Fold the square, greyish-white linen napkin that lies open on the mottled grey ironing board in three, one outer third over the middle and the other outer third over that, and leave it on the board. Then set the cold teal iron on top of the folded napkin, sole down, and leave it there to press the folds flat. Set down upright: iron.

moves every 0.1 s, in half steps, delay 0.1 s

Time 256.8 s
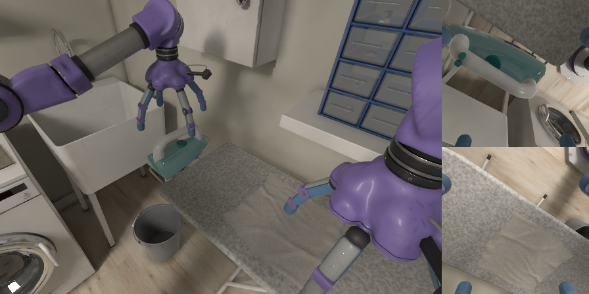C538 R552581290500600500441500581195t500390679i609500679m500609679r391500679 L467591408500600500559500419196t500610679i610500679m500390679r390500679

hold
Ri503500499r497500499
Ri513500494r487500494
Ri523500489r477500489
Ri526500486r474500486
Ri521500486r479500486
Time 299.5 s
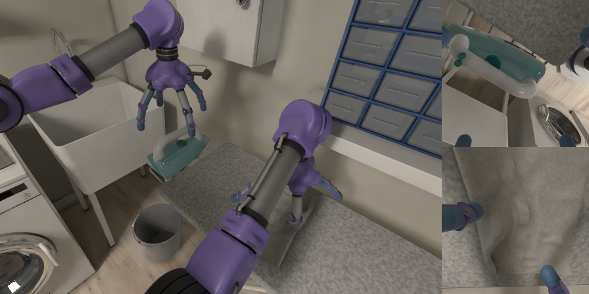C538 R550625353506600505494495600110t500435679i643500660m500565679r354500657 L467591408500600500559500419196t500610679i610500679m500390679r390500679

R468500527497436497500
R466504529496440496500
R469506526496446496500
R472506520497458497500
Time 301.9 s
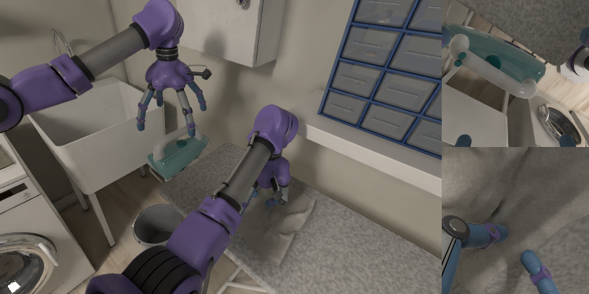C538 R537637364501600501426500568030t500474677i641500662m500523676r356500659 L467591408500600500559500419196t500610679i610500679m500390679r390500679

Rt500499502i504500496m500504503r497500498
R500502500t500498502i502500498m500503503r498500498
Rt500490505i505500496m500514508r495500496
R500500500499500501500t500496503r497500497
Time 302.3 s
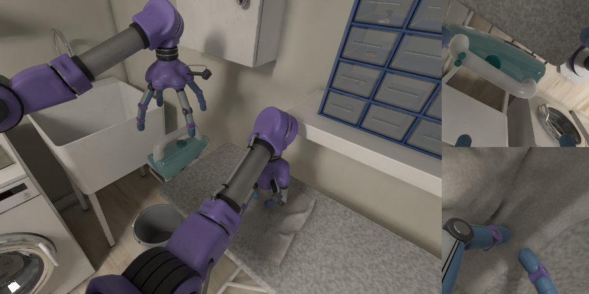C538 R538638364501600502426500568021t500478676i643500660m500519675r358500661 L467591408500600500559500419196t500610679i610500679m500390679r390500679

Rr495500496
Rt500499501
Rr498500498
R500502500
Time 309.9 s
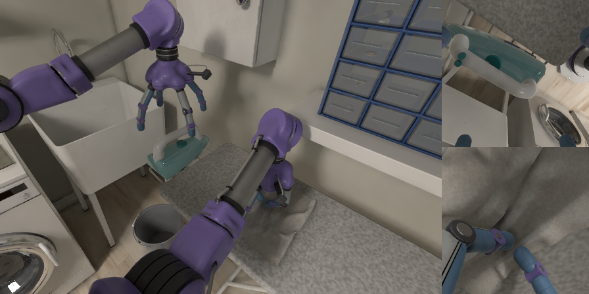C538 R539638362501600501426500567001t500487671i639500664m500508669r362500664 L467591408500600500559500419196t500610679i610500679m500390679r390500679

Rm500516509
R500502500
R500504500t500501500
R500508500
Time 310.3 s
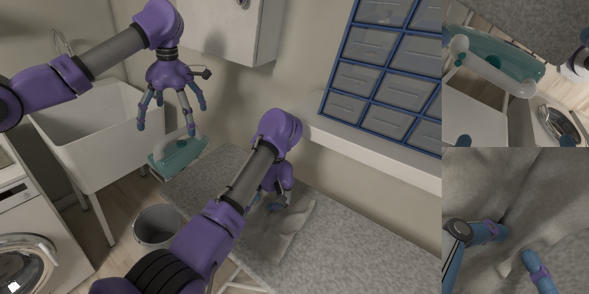C538 R539638362501600501426500567030t500475678i645500658m500524679r354500658 L467591408500600500559500419196t500610679i610500679m500390679r390500679

R500508500t500500501
R500508500t500499500
R500508500
Rm500501500
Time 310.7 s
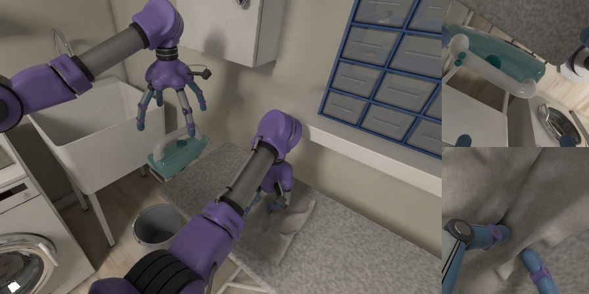C538 R539639362501600501426500567029t500476678i646500658m500524678r354500658 L467591408500600500559500419196t500610679i610500679m500390679r390500679

R500508500t500498501
Rm499502501
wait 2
Rt500503501m499497501
hold
Rt500504500m499496500
Rt500505500m500495500
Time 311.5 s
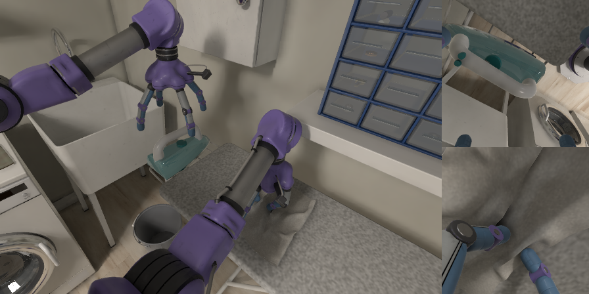C538 R540639362501600501426500567024t500478679i646500658m500522679r354500658 L467591408500600500559500419196t500610679i610500679m500390679r390500679

R499508499t500505500m500495500
Rt500499500m500495500
Rt500498500m500495500
Rm500495500
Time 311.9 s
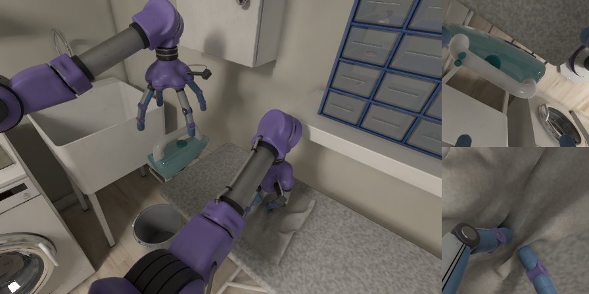C538 R539639362501600502426500567016t500480679i646500658m500517679r354500658 L467591408500600500559500419196t500610679i610500679m500390679r390500679

Rm500495500
Rm500495500
Rm500495500
Rm500495500
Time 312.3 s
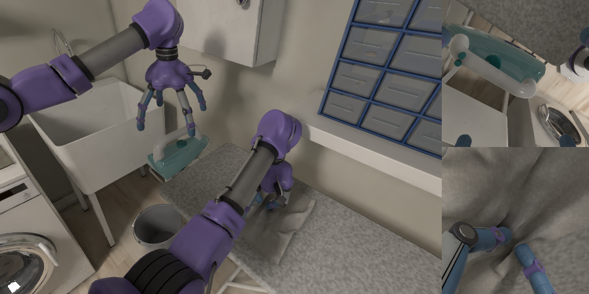C538 R539639362501600502426500567011t500480679i646500658m500511679r354500658 L467591408500600500559500419196t500610679i610500679m500390679r390500679

Rt500504498i500500501m500494496r501500501
Rt500512494i495500505m500484490r505500504
Rt500519490i493500506m500476483r507500506
R499506501t500516491i491500508m500479485r508500506
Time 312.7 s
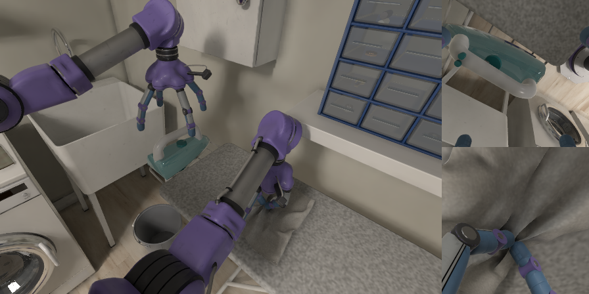C538 R540640362501600501426500567000t500486676i644500660m500503674r357500660 L467591408500600500559500419196t500610679i610500679m500390679r390500679

Ri492500506r508500506
R500506500i492500506r508500506
R499506499i492500506r508500505
Ri492500505r508500505
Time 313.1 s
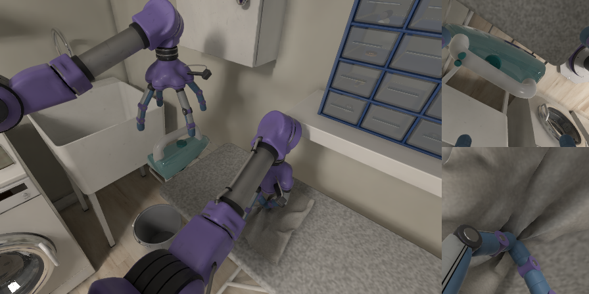C538 R540640362501600501426500567000t500488675i632500669m500501674r368500668 L467591408500600500559500419196t500610679i610500679m500390679r390500679

R500508500i495500503r508500505
Rr508500505
Ri496500502r509500505
Rr506500503
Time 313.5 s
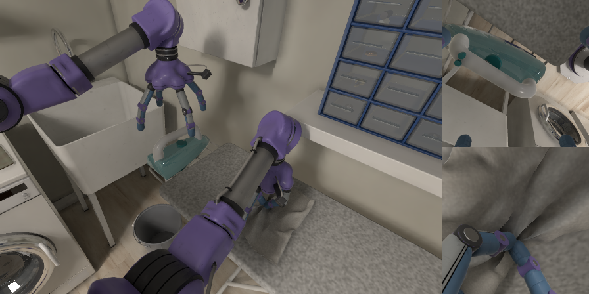C538 R540640362501600501426500567000t500488676i626500672m500501674r378500675 L467591408500600500559500419196t500610679i610500679m500390679r390500679

Ri495500502r504500502
R499506499i495500502r503500501
Ri495500502
R500508500i495500502r502500501
hold
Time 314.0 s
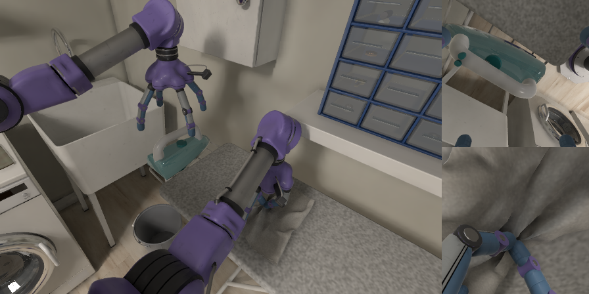C538 R540640362501600501426500567000t500488676i619500675m500501674r383500677 L467591408500600500559500419196t500610679i610500679m500390679r390500679

Rr501500500
R499508499
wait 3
R503492497501500499500
R506484492503500497500
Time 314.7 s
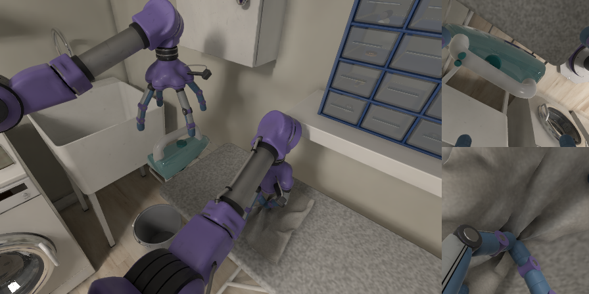C538 R540639362501600501426500567000t500487676i617500676m500501674r385500677 L467591408500600500559500419196t500610679i610500679m500390679r390500679

R512472486504500496500i498500501
R515464481504500496500
R526464475
R526476475501500499500t500499503i530500481m500503507r469500481
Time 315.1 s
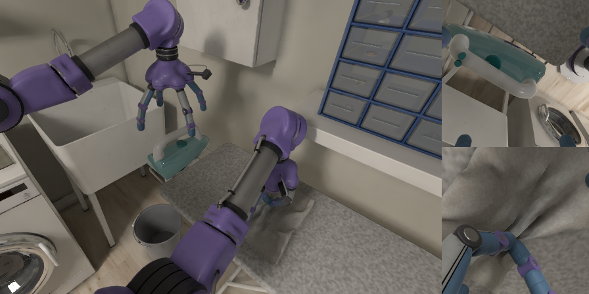C538 R543633358504600504426500567000t500487676i615500677m500501674r385500677 L467591408500600500559500419196t500610679i610500679m500390679r390500679

R516488485
R504498496t500502501i523500484m500500504
Rt500505500m500499500
Rt500505500m500501498
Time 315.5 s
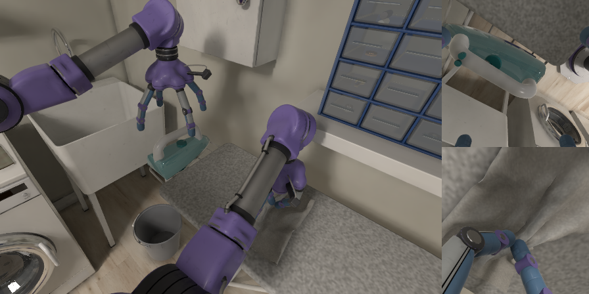C538 R545631356504600504426500567000t500487679i645500658m500504681r355500658 L467591408500600500559500419196t500610679i610500679m500390679r390500679

Rt500503500m500506498
R486496505t500487501m500518498
R470490512t500479500m500526500
R464488514499500501500t500470501m500534500
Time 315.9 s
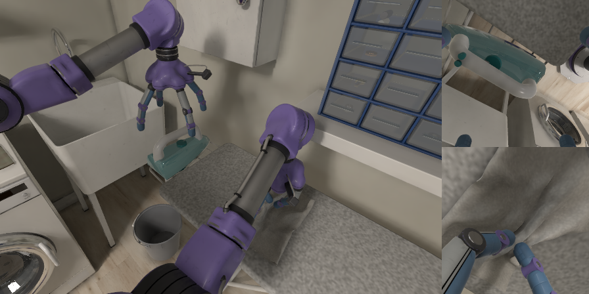C538 R542630357504600504426500567022t500477680i646500658m500519679r354500658 L467591408500600500559500419196t500610679i610500679m500390679r390500679

R470490512t500482499m500526500
R483494508t500488498
Rt500495499
R499500501
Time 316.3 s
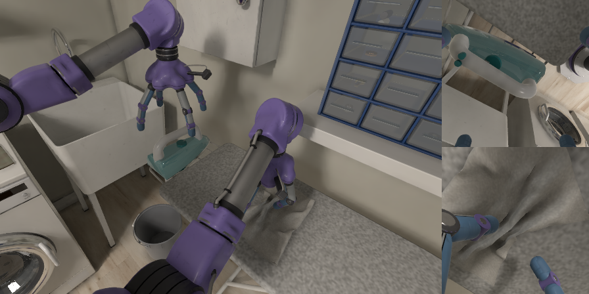C538 R538629359504600504426500567068t500456679i646500658m500544679r354500658 L467591408500600500559500419196t500610679i610500679m500390679r390500679

Rt500499500
hold
R500504503t500492500m500508500
R500516508500500506500
R500526511500500508500
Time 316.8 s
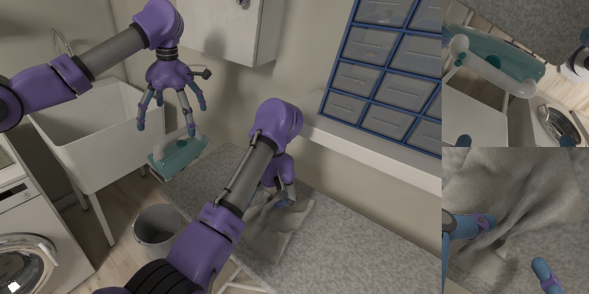C538 R538629359504600504426500567073t500453679i646500658m500546679r354500658 L467591408500600500559500419196t500610679i610500679m500390679r390500679

R501530510501498507500
R501526507501498504500
R500522503500500503500
R500516503
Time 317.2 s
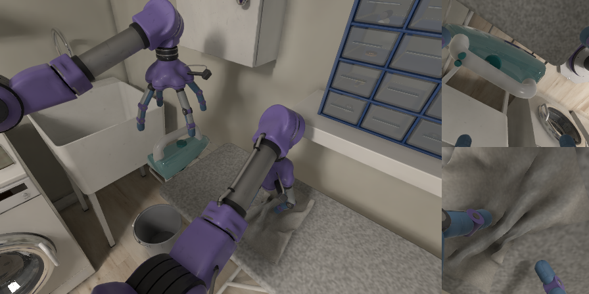C538 R538635361498600504426496567085t500448679i646500658m500552679r354500658 L467591408500600500559500419196t500610679i610500679m500390679r390500679

R500512500
R500508500
hold
hold
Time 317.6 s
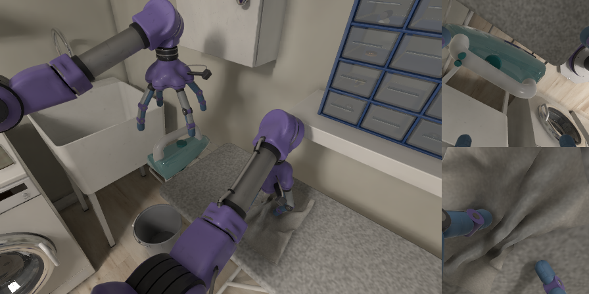C538 R538638362498600503426496567085t500448679i646500658m500552679r354500658 L467591408500600500559500419196t500610679i610500679m500390679r390500679

R500500500
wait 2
R500502500
R500504500
R500506500
hold
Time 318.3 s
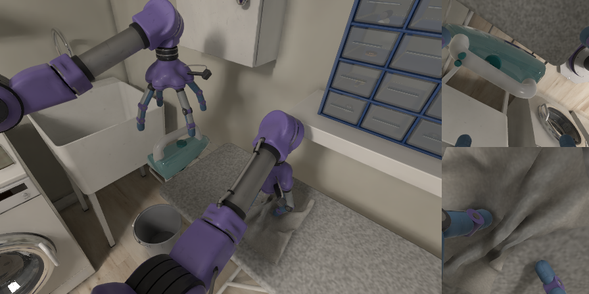C538 R538638361498600503426496567084t500448679i646500658m500552679r354500658 L467591408500600500559500419196t500610679i610500679m500390679r390500679

R500506500
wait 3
R501504499
R506504495
R512504489
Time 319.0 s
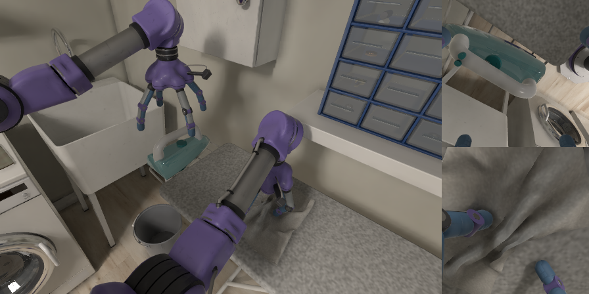C538 R538638361498600503426497567084t500449679i646500658m500552679r354500658 L467591408500600500559500419196t500610679i610500679m500390679r390500679

R516506485t500497501
R518506484
R515506484t500495501
R510506488
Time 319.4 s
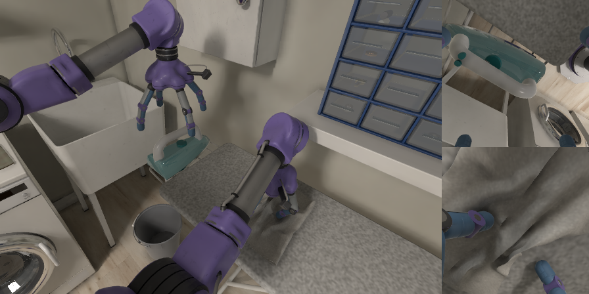C538 R541639359498600503426497567082t500451678i646500658m500552679r354500658 L467591408500600500559500419196t500610679i610500679m500390679r390500679

Rt500494501
hold
Rt500494502
hold
R500500500500500500500t500505501m500491500
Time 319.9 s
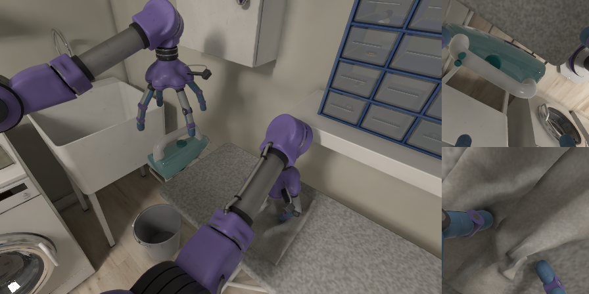C538 R542638358498600503426497567084t500449679i646500658m500552679r354500658 L467591408500600500559500419196t500610679i610500679m500390679r390500679

R500496500t500511501m500487500
R499494499t500512500m500487500
R499490499t500513500m500487500
R499486499t500513500m500487500
